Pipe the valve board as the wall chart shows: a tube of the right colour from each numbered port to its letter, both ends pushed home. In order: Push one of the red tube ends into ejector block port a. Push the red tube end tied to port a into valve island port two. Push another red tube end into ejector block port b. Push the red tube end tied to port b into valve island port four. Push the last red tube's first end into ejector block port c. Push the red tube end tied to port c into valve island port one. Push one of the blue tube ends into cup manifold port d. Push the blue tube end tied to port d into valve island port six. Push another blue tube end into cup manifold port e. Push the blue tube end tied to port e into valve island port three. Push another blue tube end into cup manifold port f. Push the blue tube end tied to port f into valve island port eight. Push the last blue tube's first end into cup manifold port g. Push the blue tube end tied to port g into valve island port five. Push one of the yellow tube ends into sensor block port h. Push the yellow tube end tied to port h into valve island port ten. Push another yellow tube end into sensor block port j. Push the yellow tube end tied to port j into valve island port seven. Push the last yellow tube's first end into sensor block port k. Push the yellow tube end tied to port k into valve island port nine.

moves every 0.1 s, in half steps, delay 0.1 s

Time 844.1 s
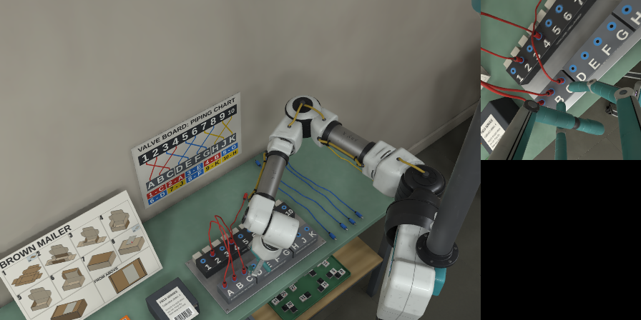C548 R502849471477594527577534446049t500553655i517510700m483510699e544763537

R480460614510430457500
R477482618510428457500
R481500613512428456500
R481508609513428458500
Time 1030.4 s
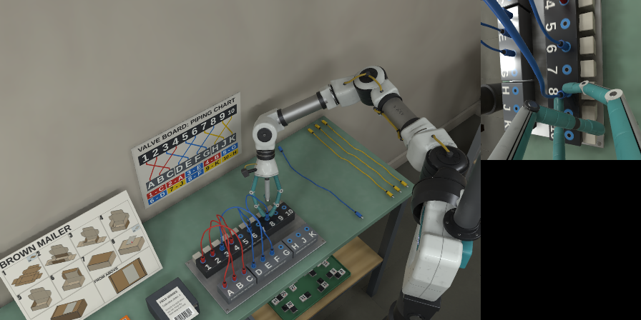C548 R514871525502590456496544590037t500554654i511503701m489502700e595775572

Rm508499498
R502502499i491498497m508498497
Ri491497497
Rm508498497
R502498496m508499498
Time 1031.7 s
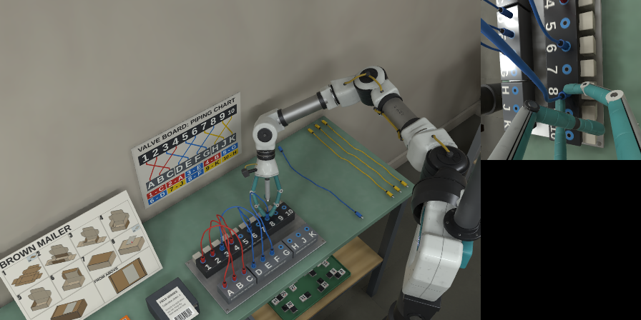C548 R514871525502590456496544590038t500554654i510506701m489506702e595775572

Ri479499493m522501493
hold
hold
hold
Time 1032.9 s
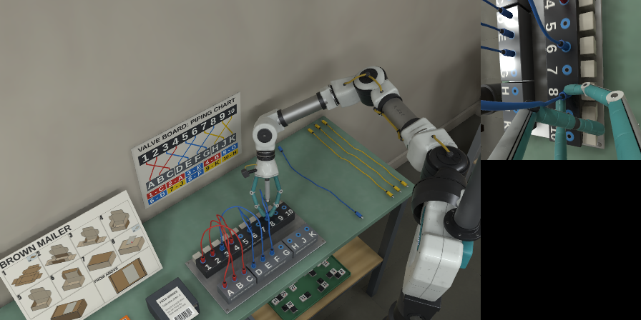C548 R514872524502590456496544590038t500554654i509507701m490506701e595775572

Ri509505500m491506500
Ri509505500m490506500
Ri505502500m495502500
Ri499499499m502499499
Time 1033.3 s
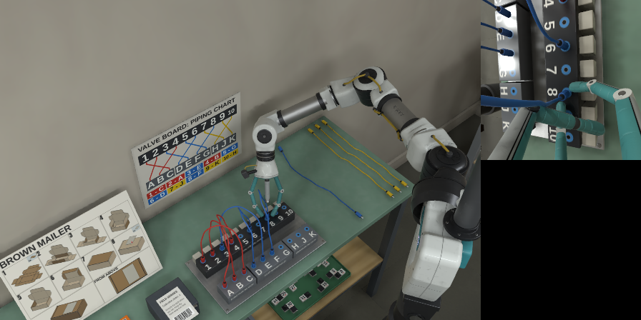C548 R514872525502590456496544590052t500554654i518512701m481511701e595775572

Ri497497499m504498499
Rm504498499
hold
Rm501499499
hold
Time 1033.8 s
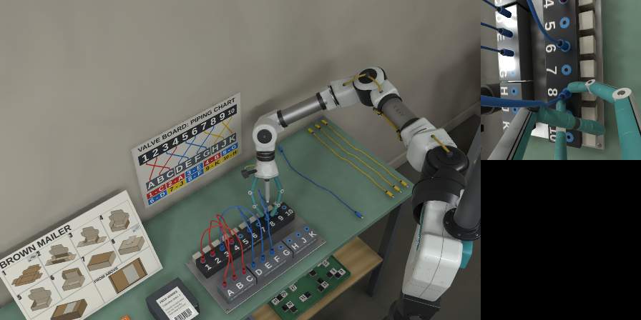C548 R514872524502590456496544590046t500554654i516509700m485509699e595775572

hold
R502488496504500499500e500488500
R502480496507500500500e500484500
R502474496510500501500e500478500
R503478498508500502500
R502484499506500501500
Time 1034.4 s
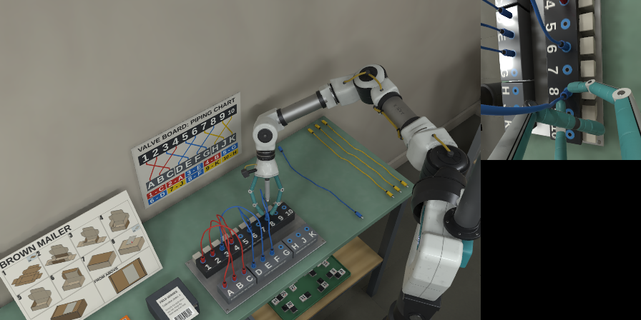C548 R514870525502591460496541591046t500554654i516509700m485509699e595772572

hold
hold
hold
hold
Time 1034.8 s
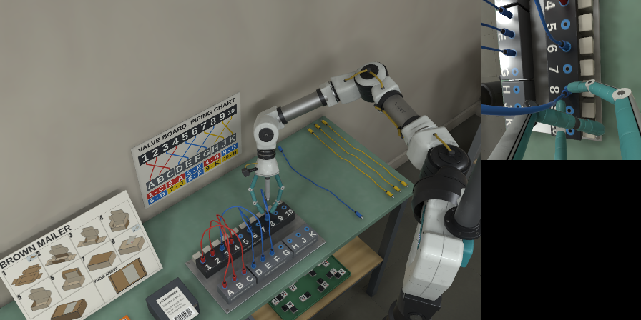C548 R514868525502592461496539592046t500554654i516509700m485509699e595771572

hold
Ri492495499m508496500
hold
Ri494496500
hold
Ri498499500m502498500
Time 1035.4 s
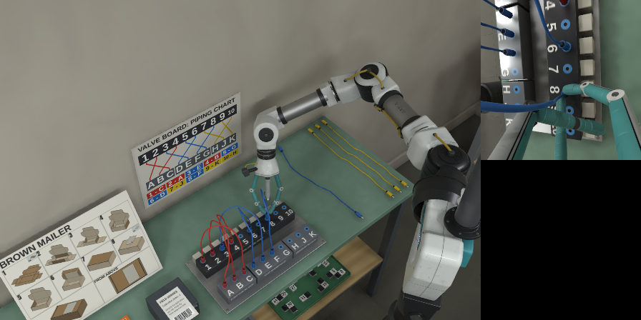C548 R514868525502592461496539592036t500554654i509505700m491505700e595771572

Ri496499500m503498500
Ri495499499m504497499
Ri494500499m505498498
Ri493500498m506498497
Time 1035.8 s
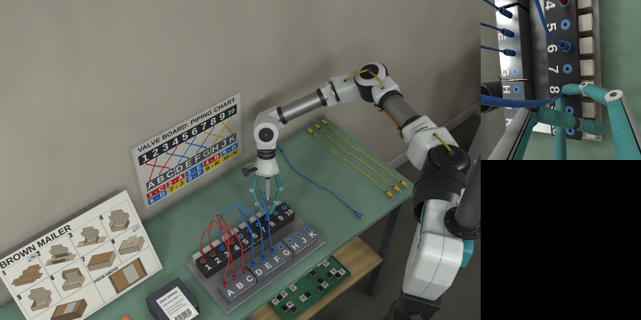C548 R514868525502592461496539592035t500554654i508504700m491504700e595771572

Ri492500497m507499497
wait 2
R501502494
R503506493
R502508492
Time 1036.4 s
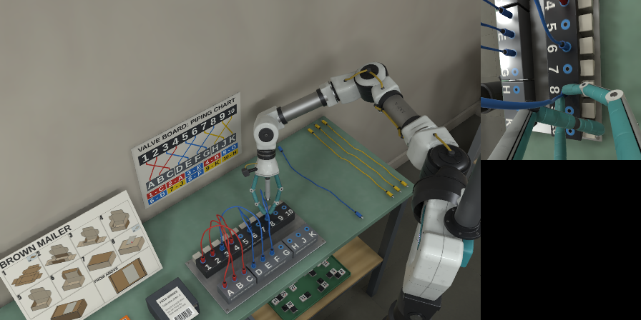C548 R514869525502592461496539592035t500554654i508504700m491503700e595771572

R503508493
R501508494i499501500m502502500
R502508496i498502500m504504500
R502508499i498503501m505506501
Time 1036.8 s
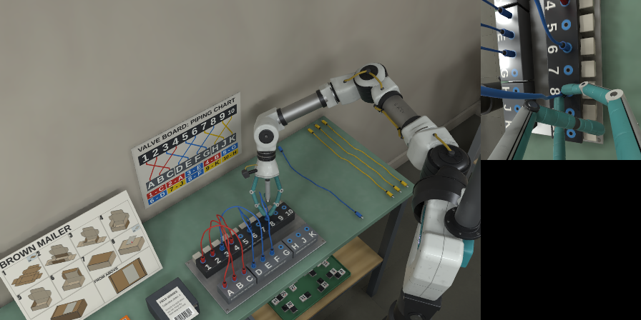C548 R514870524501592461496539592035t500554654i508503699m491502699e595772572

R502510499i496505501m507508501
R503512501i495507501m508510501
R502514499i493507501m508512501
R503516501
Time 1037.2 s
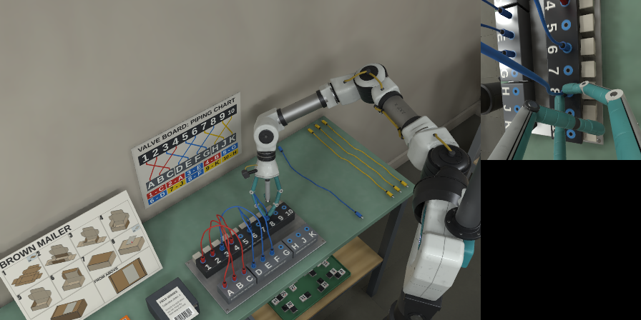C548 R514870524501592461496539592035t500554654i510505701m492503700e595772572

hold
R503514501502500499500
hold
hold
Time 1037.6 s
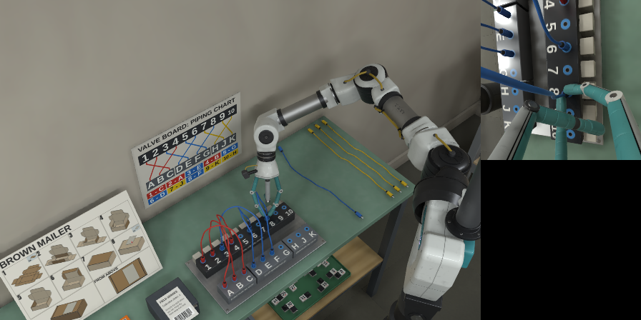C548 R514870524501592461496539592036t500554654i509506701m492505701e594772572

R503506498
R502500496
hold
hold
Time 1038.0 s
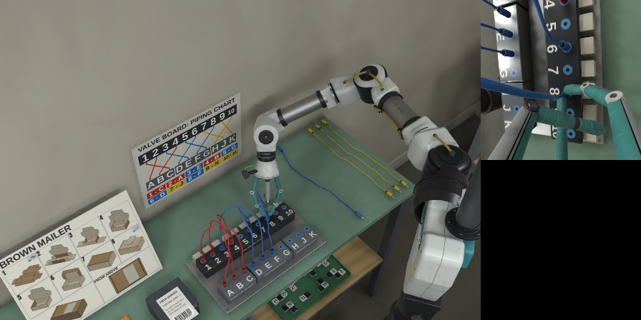C548 R514870524502592461496539592037t500554654i509507702m492507701e594772572

hold
Ri507504500m492504500
Ri513507500m487507500
Ri513507500m487507500
Ri509504499
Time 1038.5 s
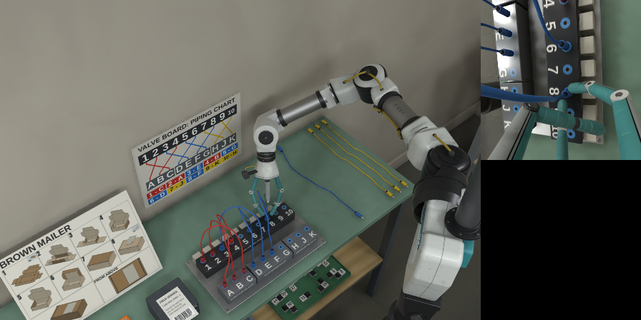C548 R514871524502592461496539592054t500554654i520514702m481514701e594772572

Ri499498499m501498499
Ri496496499m503496499
Ri495496499
Rm502498499
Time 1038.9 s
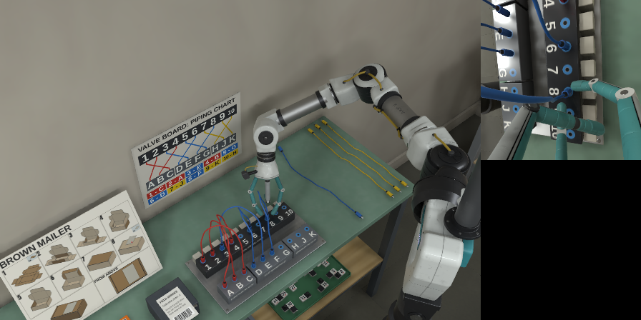C548 R514871524502592461496539592052t500554654i519512701m482512700e594772572

hold
hold
R502478513503500501500
R501456531507500500500
R501428552513500501500
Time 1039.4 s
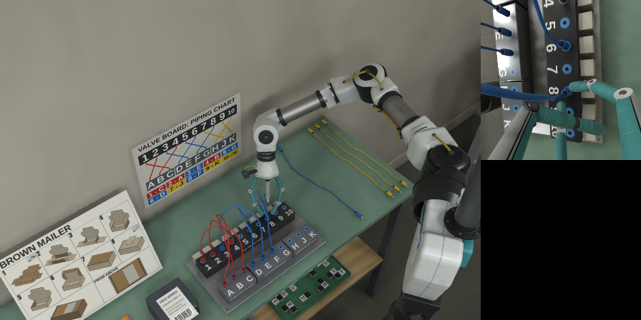C548 R514868526502593462496538593050t500554654i517511700m483510700e595771572

R508414562515502497500
R533418560508514487500e534462511
R563436547501530473500e542472513
R586464525502546460500e540480510
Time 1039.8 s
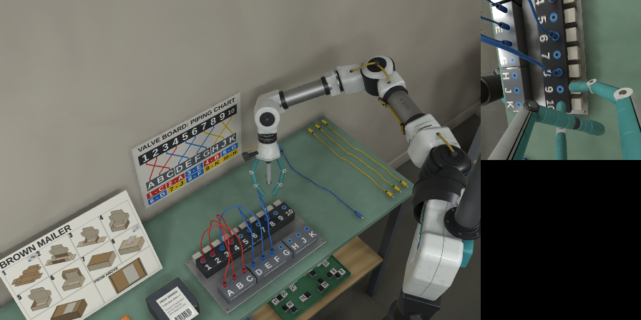C548 R519855537505594467504533594050t500554654i517510700m483510700e601764574

R593484506510556450500e522484504
R588498492518562445500
R583502488522564442500
R579506489523562444500
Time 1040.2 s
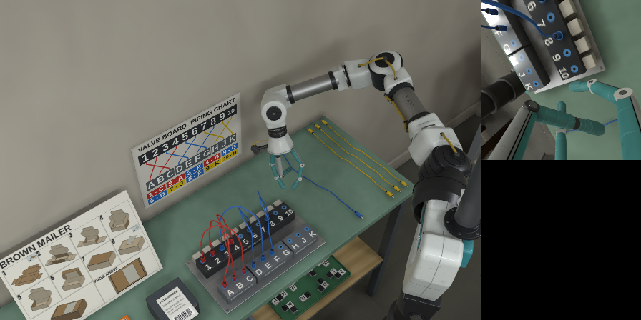C548 R535854538522593470544518588050t500554654i517510700m483510700e604762574

R575506491523562444500e493512500
R574508492523562444500
R573510495523562441500
R572512496522562442500
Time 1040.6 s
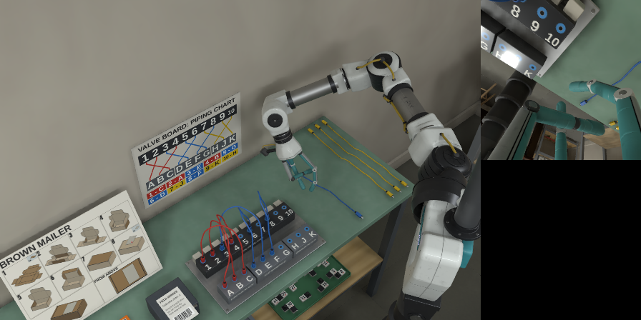C548 R547855537538588470572492569050t500554654i517510700m483510700e603763574

R571514499523562444500
R571516499523564444500
R573518502525564443500e512532504
R575522501523564444500
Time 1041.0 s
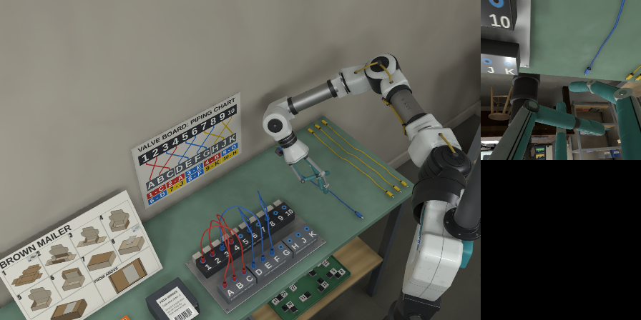C548 R560857536553577464584459536050t500554654i517510700m483510700e603765574

R576524502523562444500
R579528503523562444500e533540507
R580532505523562444500e540544507
R581540506522560447500
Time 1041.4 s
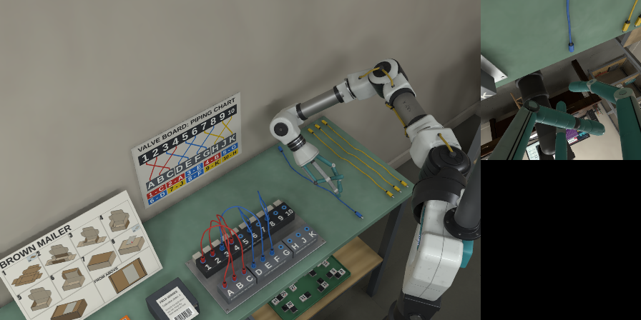C548 R575861536561561450568427495050t500554654i517510700m483510700e609773575

R578546506520556451500
R575556505519550456500e547542502
R568564505515544461500e533542500
R555570504511530473500
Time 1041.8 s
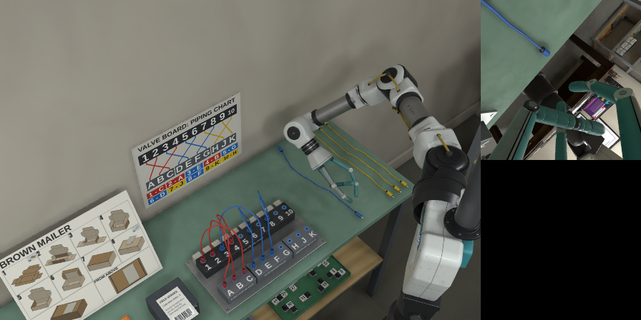C548 R586868537560552439544415471050t500554654i517510700m483510700e615777576

R540570502506518484500
R526560500e497538495
R516548499
R511528498503500501500
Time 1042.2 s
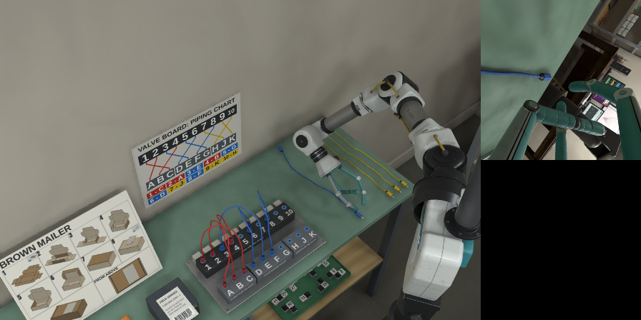C548 R593881537558548434531412464050t500554654i517510700m483510700e617785575

hold
hold
R501498497
hold
hold
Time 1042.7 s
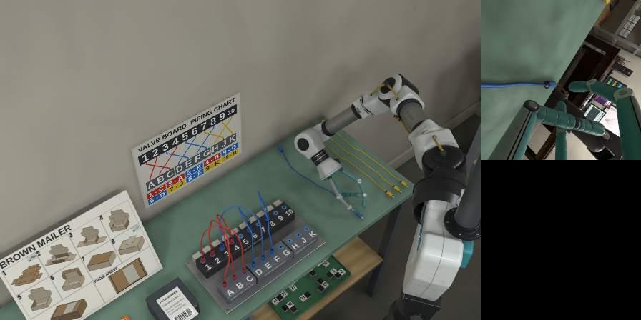C548 R594883537558549434532413463050t500554654i517510700m483510700e617786575

hold
R501506497500502500500
R501514497500506500500
R501522497498508501500
R502526499
R502526499500504500500
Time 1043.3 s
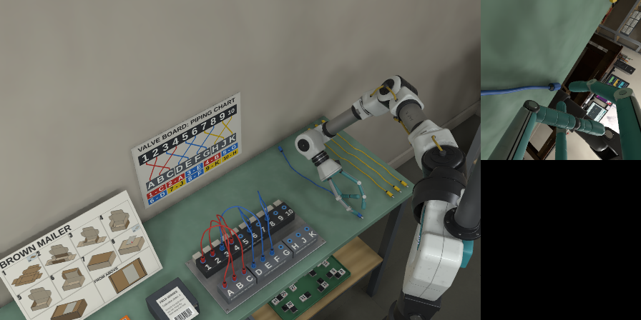C548 R593886537555548432530412463050t500554654i517510700m483510700e617788575

R501524497
R501520497
R501514497
hold
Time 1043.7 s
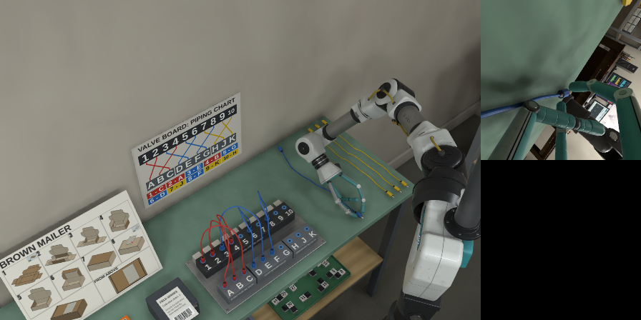C548 R593890537555548432530412462050t500554653i517510700m483510700e615790574

hold
R503502498
hold
hold
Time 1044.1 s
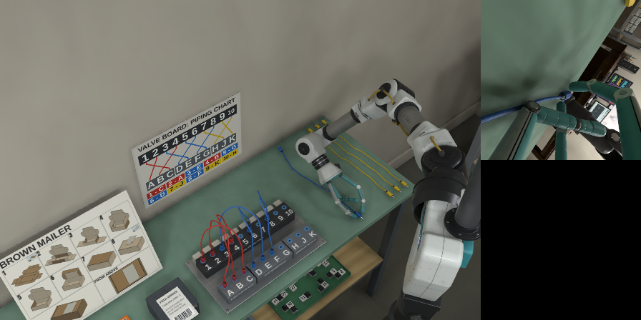C548 R593890537554549432530413462050t500555653i517510700m483510700e615790574

hold
hold
hold
Ri494496500m505496500
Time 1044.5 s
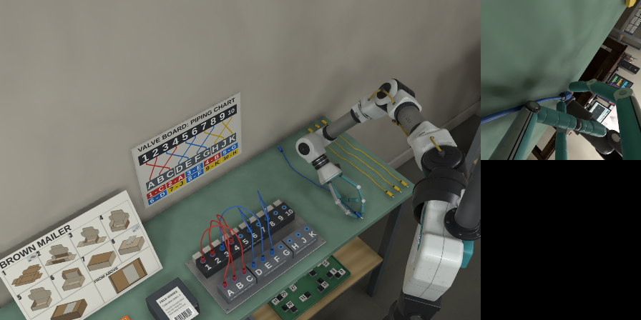C548 R593890537554549432531413462050t500555653i517510700m483510700e615790574

Ri495497500m505497500
Ri494496500m505497500
Ri494497500m506497500
Ri494496499m506496499
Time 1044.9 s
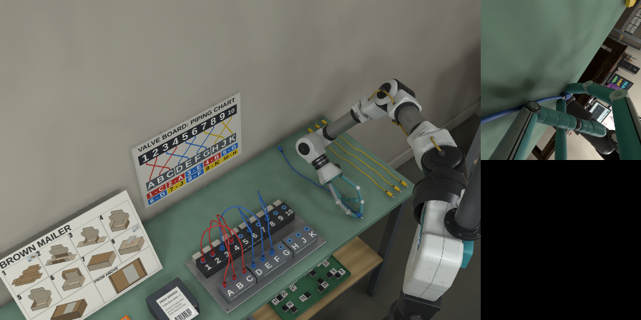C548 R593890537554549432531413462043t500555653i512507700m488507700e615790574

Ri493495498m506496499
Ri492494497m507495499
Ri491493496
Rm508494497
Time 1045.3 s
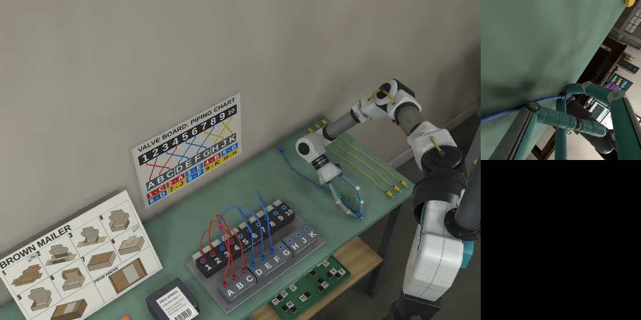C548 R593890537554549432530413462040t500555653i511506701m489506701e615790574

Ri491493496m509494496
R502502496500500500500
hold
Rm509494497
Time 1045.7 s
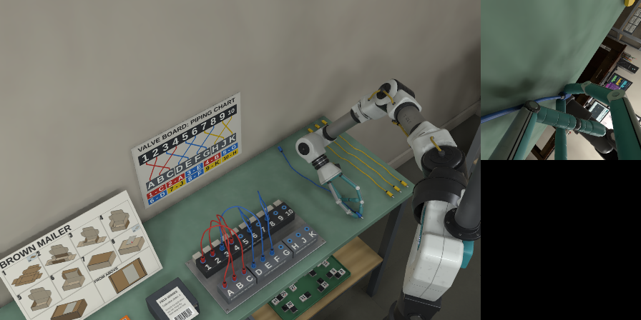C548 R593890537554549432530413462040t500554653i511506700m489506701e615790574

R502502499i492495497
R499492498
R493474500
R480450499501500502500m509495497
R467426498505500504500i492499498m508499498
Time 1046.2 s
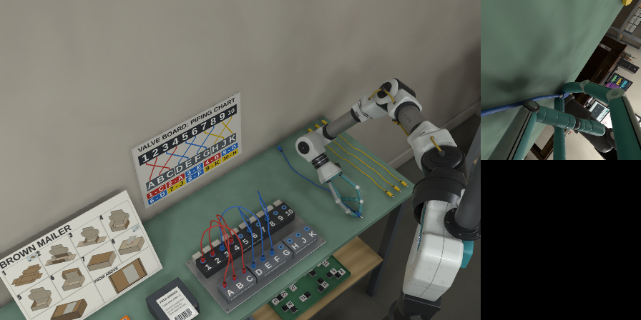C548 R592887538554549432530413462037t500554654i511502700m490502700e616788575

R447412497511498509500
R427408495521496517500i492498497
R412412491531496525500
R407422487540496531500
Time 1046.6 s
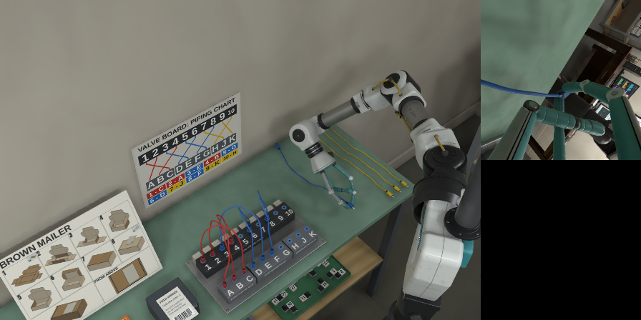C548 R583875538552558437537418456037t500554654i511502700m490503700e619783576

R409434481544498538500
R415444480545498540500e517454503
R420452474546498541500
R424458469548496540500
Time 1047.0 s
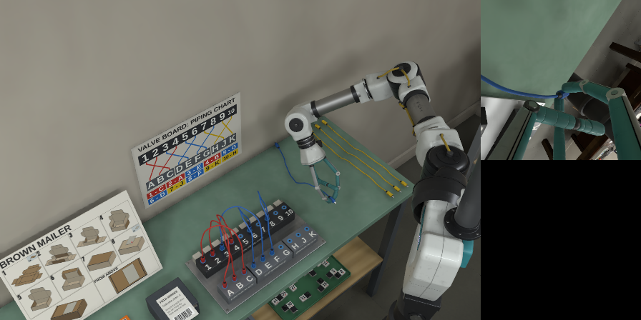C548 R566866537537581455553442438037t500554654i511502699m490503701e622775577

R425464463549496542500
R424466457548496543500
R423468445546498544500
R423470431546496544500
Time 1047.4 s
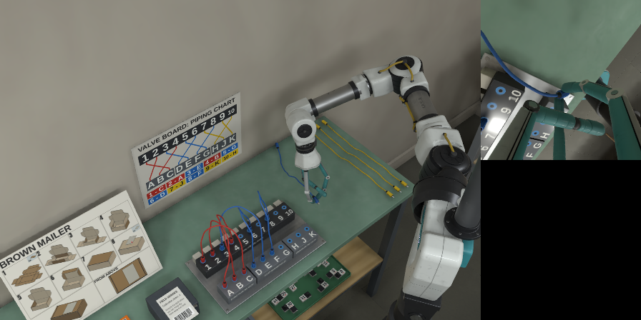C548 R552861533516597482564476428037t500554654i511502699m490503701e621769577

R428474413546496544500
R434478397548496543500e382466477
R450486382545498540500e350464462
R464492370544500533500e309466432
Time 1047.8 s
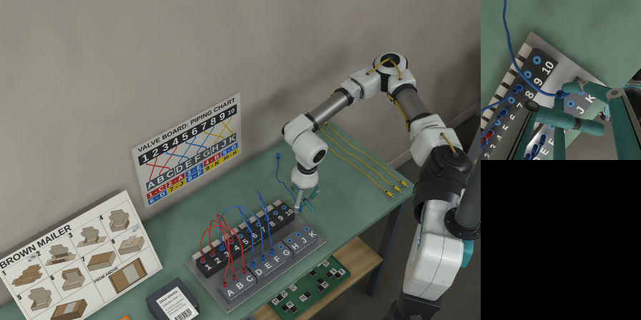C548 R538858520492599509568513428037t500554654i511502699m490503701e607764575

R478502366539502527500
R485510368537502523500
R484522388527502523500
R479534421511498524500
